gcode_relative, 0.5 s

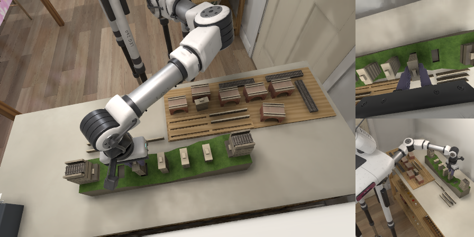R 693 -376 114, 0 -1 -100, -40 -92 0, 22. Base. Camera 932 -302 670, -46 16 -87, 52 85 -12

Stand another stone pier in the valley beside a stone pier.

G91 G1 X0.4 Y2.5 Z-12.9 A-0.5 B-0.9 C-0.5 S16.7
